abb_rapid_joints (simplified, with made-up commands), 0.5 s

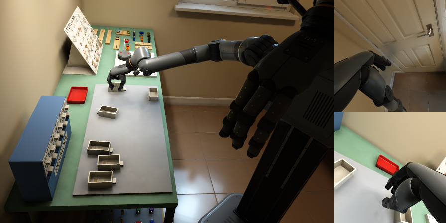R joints -34 60 23 85 44 -38 36, 326 -779 88, 7 -8 -99, 66 -74 11, 20, tips 17 28 124, 25 66 125, 6 65 125, -13 40 66. L joints 106 52 -58 91 80 -98 61, 603 60 581, 0 0 -100, -100 0 0, 96, tips 17 13 122, 29 -106 123, 6 -107 125, -18 -107 121. Torso joints 701. Camera 923 182 812, -57 -55 -61, -75 65 11
T_ROB_R: MoveAbsJ [-34.2,60.4,22.9,85.0,44.0,-38.2,36.2], v10, fine, tool0;
T_ROB_R: g_MoveTo 20.5;
T_ROB_R: Set_thumb [16.8,28.3,124.1];
T_ROB_R: Set_index [25.2,65.6,125.1];
T_ROB_R: Set_middle [5.6,64.9,124.7];
T_ROB_R: Set_ring [-13.1,40.2,66.3];
T_ROB_L: MoveAbsJ [106.2,51.7,-58.1,90.6,80.5,-97.9,60.6], v10, fine, tool0;
T_ROB_L: g_MoveTo 96.0;
T_ROB_L: Set_thumb [16.9,12.7,122.0];
T_ROB_L: Set_index [29.1,-106.0,123.5];
T_ROB_L: Set_middle [5.6,-106.9,124.6];
T_ROB_L: Set_ring [-18.0,-107.0,121.0];
Set_torso [701.5];

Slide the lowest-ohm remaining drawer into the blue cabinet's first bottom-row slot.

T_ROB_R: MoveAbsJ [-34.7,65.2,27.8,64.6,92.7,-35.6,-24.0], v200, fine, tool0;
T_ROB_R: Set_thumb [16.9,28.4,124.1];
T_ROB_R: Set_index [25.2,65.7,125.0];
T_ROB_R: Set_ring [-13.3,40.2,66.4];
